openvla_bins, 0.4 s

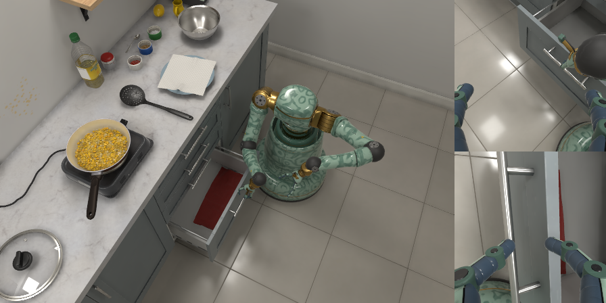R 77 223 1894, -44 53 72, -83 -56 -9, 22, tips 0 -17 96, 0 16 97. L 255 154 1665, -64 58 51, -31 -79 52, 83, tips 0 48 97, 0 -48 97. Camera 2193, -3 -54 -84

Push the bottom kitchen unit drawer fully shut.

129 160 150 131 117 134 68 128 128 128 128 128 128 128 128 128 128 128 128 255 128 128 128 128 128 128
